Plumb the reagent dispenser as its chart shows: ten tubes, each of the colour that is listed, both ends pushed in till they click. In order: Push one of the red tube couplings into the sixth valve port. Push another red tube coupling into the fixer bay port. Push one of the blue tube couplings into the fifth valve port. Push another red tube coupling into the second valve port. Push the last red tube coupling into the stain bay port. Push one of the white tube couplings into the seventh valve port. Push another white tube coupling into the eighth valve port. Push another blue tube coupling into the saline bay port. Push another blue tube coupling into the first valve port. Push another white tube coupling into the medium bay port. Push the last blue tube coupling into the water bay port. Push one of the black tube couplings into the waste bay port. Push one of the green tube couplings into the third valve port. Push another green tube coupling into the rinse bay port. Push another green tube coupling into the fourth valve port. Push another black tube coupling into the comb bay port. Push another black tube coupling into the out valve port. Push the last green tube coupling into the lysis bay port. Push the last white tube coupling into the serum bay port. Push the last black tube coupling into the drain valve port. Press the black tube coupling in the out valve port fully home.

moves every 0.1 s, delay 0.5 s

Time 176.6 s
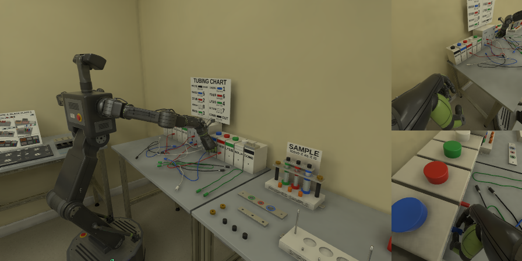C516 R525632593509582556556542429009t517530608i518562609m507546562r490544556l478542551e460560525 L322589711514590459405500469017t517475606i517430608m506457574r490459566l479461560e243553669

R479476481498485497500
R478483487497479496500m500500501r500500502
R479490491497477496500r500500502l500500502
R479493493497476495500r500500502
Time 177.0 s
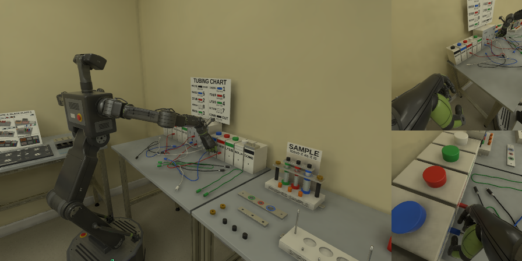C516 R523627590509582556556542429017t517524607i517570608m506543572r490541562l478539555e459557519 L322589711514590459405500469017t517475606i517430608m506457574r490459566l479461560e243553669

R478495494497476495500
R478496495498476495500r500499501l501500501
R479497495499476494500
R479499496499476494500
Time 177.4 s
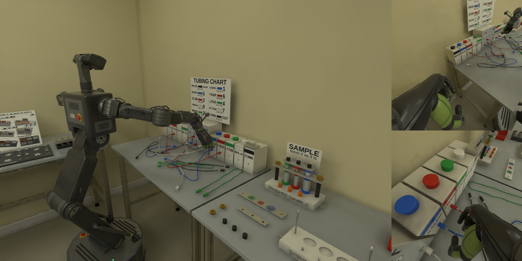C516 R514618582500585553574536444017t517524606i517570608m506543574r490541564l478539557e454552507 L322589710514590459405500469017t517475606i517430608m506457574r490459566l479461560e243553669

R480500496500476494500
R481500497501476494500
R481500498501477494500e491497488
R480500498501476495500e490498489
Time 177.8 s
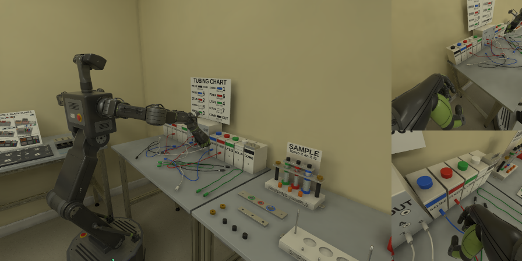C516 R505617580488587548592528473017t517524606i517570608m506543574r490540566l479539559e448549498 L322589711514590459405500469017t517475606i517430608m506457574r490459566l479461560e243553669

R480500498502476494500
R479502498502476494500
R480502498503476495500
R481502499503476495500
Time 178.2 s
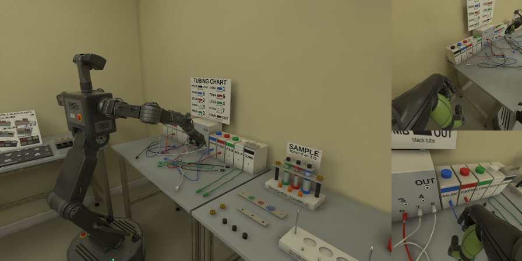C516 R496617579480589542598518508017t517524606i517570608m506543574r490540566l479539560e444546493 L322589711514590459405500469017t517475606i517430608m506457574r490459566l479461560e243553669

R482502499504477495500
R483502499504479496500
R486501499503484497500
R489500499502491498500
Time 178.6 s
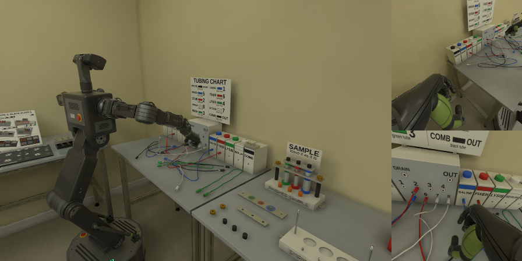C516 R487618578474590536590509542017t517524606i517570608m506543574r490540566l479539560e440544489 L322589711514590459405500469017t517475606i517430608m506457574r490459566l479461560e243553669

R493499499500496500500
hold
R499499500500500500500
hold
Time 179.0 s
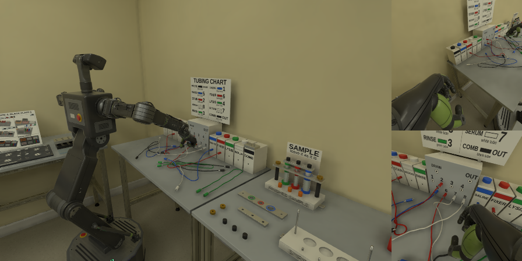C516 R479619577469590531573501569017t517524606i517570608m506543574r490540566l479539560e439545488 L322589711514590459405500469017t517475606i517430608m506457574r490459566l479461560e243553669

hold
B499501500
B494508500
B485519500
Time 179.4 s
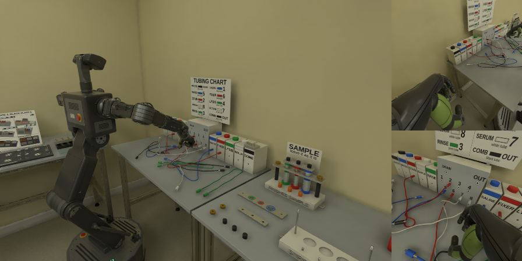C516 R477619577468590530569500573017t517524606i517570608m506543574r490540566l479539560e439545487 L322589711514590459405500469017t517475606i517430608m506457574r490459566l479461560e243553669

B477530500
B472537500
B472537501
B477529501
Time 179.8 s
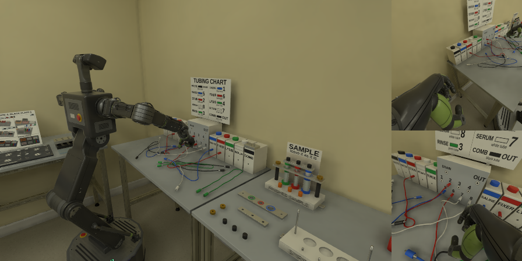C516 R477620577468590530569500573017t517524606i517570608m506543574r490540566l479539560e437545487 L322589711514590459405500469017t517475606i517430608m506457574r490459566l479461560e241553669

B487516500
hold
hold
hold
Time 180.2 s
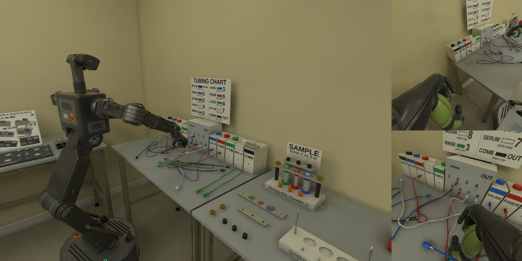C516 R459619577468590530569500573017t517524606i517570608m506543574r490540566l479539560e419545487 L304589710514590459405500469017t517475606i517430608m506457574r490459566l479461560e223553668

hold
hold
hold
hold
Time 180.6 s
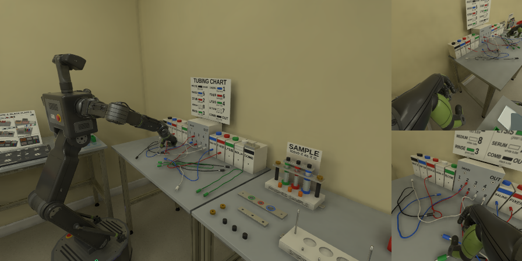C516 R451619577468590530569500573017t517524606i517570608m506543574r490540566l479539560e414545487 L296589710514590459405501469017t517475606i517430608m506457574r490459566l479461560e218553669

hold
hold
hold
R502506496
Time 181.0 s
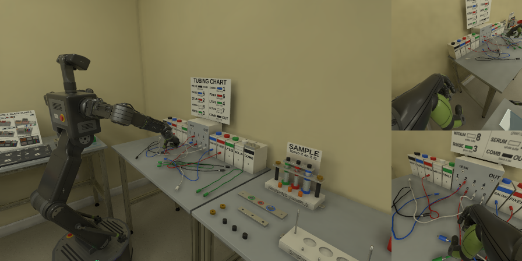C516 R452619577468590530569500573017t517524606i517570608m506543574r490540566l479539560e414545487 L297589710514590459405500469017t517475606i517430608m506457574r490459566l479461560e218553668

R504513494
R503523497
R500530501
R497527503
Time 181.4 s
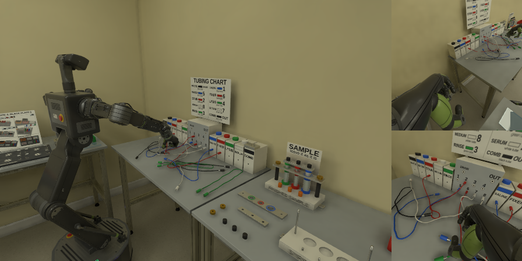C516 R452619577468590530569500573017t517524606i517570608m506543574r490540566l479539560e414545487 L298589710514590459405500469017t517475606i517430608m506457574r490459566l479461560e218553669

R496518503
R497508501
hold
hold
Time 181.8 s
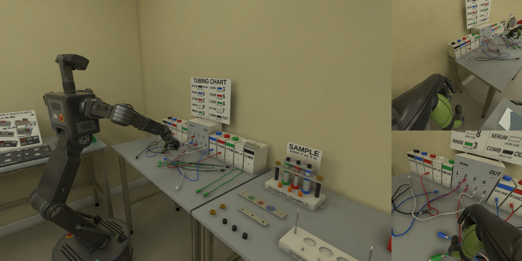C516 R453627576468590530569500573017t517524606i517570608m506543574r490540566l479539560e417547490 L297589710514590459405500469017t517475606i517430608m506457574r490459566l479461560e218553669

R500499499
hold
R499500500t501504500i501496500
R496505504498499503500t501504499i501496499m500500499l500500499
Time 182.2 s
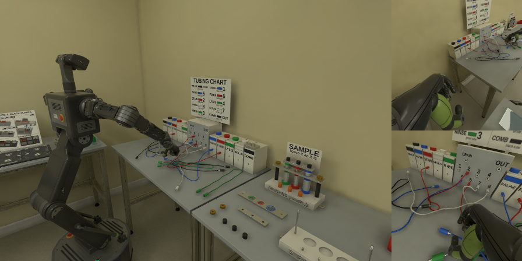C516 R452634577468590530569500573017t517524606i517570608m506543574r490540566l479539560e419549492 L298589710514590459405500469017t517475606i517430608m506457574r490459566l479461560e218553669

R493510508495499505500t501504500i501497500m500500501l500499500
R493512511493500506500t500504498i500496498m500500499r500500499l500500499
R493512510493500506500t500501501i500499501m500500501r500500501l500500501
R492513507t500501499i500496499m500500499r500500499l500500499
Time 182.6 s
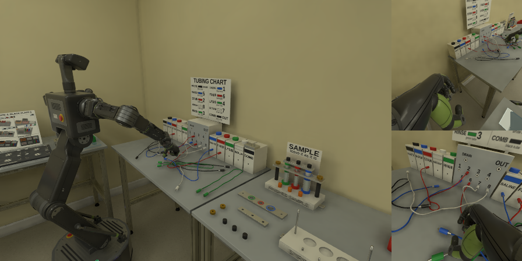C516 R452634577468590530569500573016t517525606i517569608m506543574r490540566l479539560e419549492 L297589710514590459405500469017t517475606i517430608m506457574r490459566l479461560e218553669

R492513504t500498501i500501501m500500501r500500501l500500501
R493511501
R496507500500500500500t500499501
R498503500
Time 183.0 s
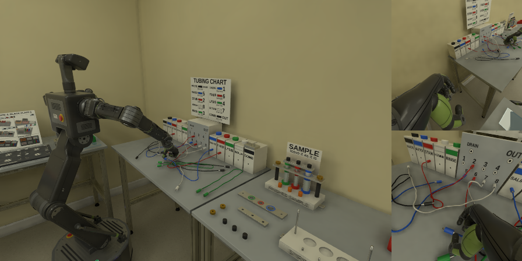C516 R449639581460589522568513573008t517530605i518564607m506543574r490540565l479539559e423551498 L297589710514590459405500469017t517475606i517430608m506457574r490459566l479461560e218553669

hold
hold
hold
Rt500505500i500496501
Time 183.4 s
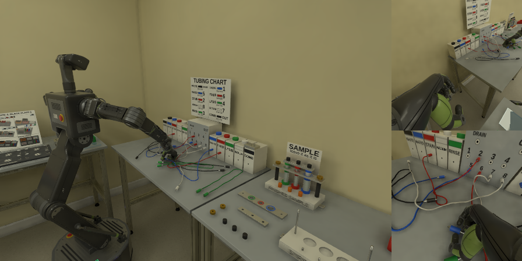C516 R447644582459589521567514573010t517529606i518565608m506543574r490540566l478539560e425552500 L297589710514590459405500469017t517475606i517430608m506457574r490459566l479461560e218553668

hold
Ri500495501
Rt500502500i500495500
Ri501495500
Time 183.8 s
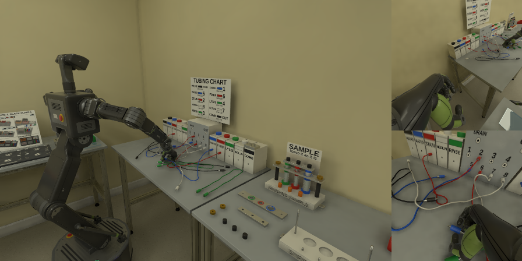C516 R447644582459589521568513573010t517529607i518565607m506543574r490540566l478539560e425552500 L297589710514590459405500469017t517475606i517430608m506457574r490459566l479461560e218553669

Rt500500499i500497499m500500499r500500499l500500499
Rt501506496i501493496m500500497r500500497l501500497
Rt501511494i502489494
Rt501508496i502492496m500500497r500500497l501501497
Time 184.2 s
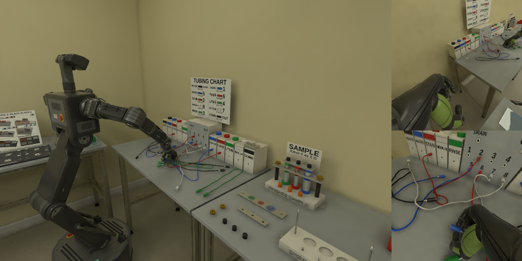C516 R447644582459589521568513573003t517533607i518559608m506543574r490540566l478539560e425552500 L297589710514590459405500469017t517475606i517430608m506457574r490459566l479461560e218553669

Rt501504499i501495498m500500497r500500497l501500497
Rm500500497r500500497l500500498
Rm500500497r500500497l500500498
Rt500505498m500500497r500500497l500500498
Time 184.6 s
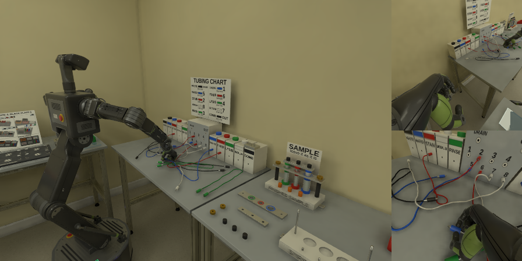C516 R447644582459589521567514573001t518534606i518557607m506543572r490540564l479539558e425552500 L297589710514590459405500469017t517475606i517430608m506457574r490459566l479461560e218553669

hold
Rm500500497r500501498l500501498
hold
hold
